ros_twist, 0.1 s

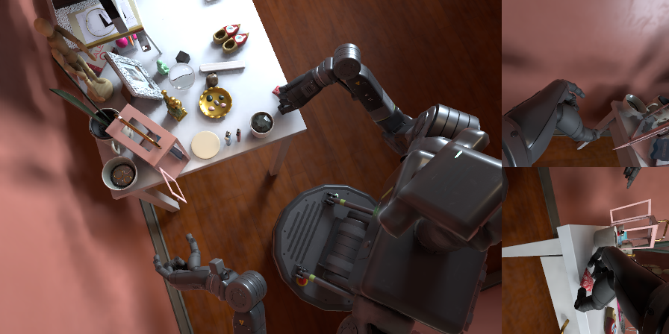R 409 -297 0, 52 -14 -85, 26 97 0, 30, tips 16 16 107, 16 78 108, 6 43 74, -10 41 66, -21 39 60. L 496 235 111, 70 -45 -55, -54 -84 0, 52, tips 15 -1 124, 15 -92 125, 6 -44 74, -10 -40 66, -21 -39 59. Camera 331 148 1005, 9 -20 -98, -91 -42 0

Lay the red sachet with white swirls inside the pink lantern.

right_twist: {linear: {x: 0.000, y: 0.000, z: 0.000}, angular: {x: 0.00, y: 0.00, z: 0.00}}
right_gripper: {position: 0.029}
right_thumb: {thumb_x: 0.006, thumb_y: 0.020, thumb_z: 0.003}
right_index: {index_x: 0.000, index_y: -0.025, index_z: -0.001}
right_middle: {middle_x: 0.000, middle_y: 0.000, middle_z: 0.000}
right_ring: {ring_x: 0.000, ring_y: 0.000, ring_z: 0.000}
right_little: {little_x: 0.000, little_y: 0.000, little_z: 0.000}
left_twist: {linear: {x: 0.000, y: 0.000, z: 0.000}, angular: {x: 0.00, y: 0.00, z: 0.00}}
left_gripper: {position: 0.052}
left_thumb: {thumb_x: 0.000, thumb_y: 0.000, thumb_z: 0.000}
left_index: {index_x: 0.000, index_y: 0.000, index_z: 0.000}
left_middle: {middle_x: 0.000, middle_y: 0.000, middle_z: 0.000}
left_ring: {ring_x: 0.000, ring_y: 0.000, ring_z: 0.000}
left_little: {little_x: 0.000, little_y: 0.000, little_z: 0.000}
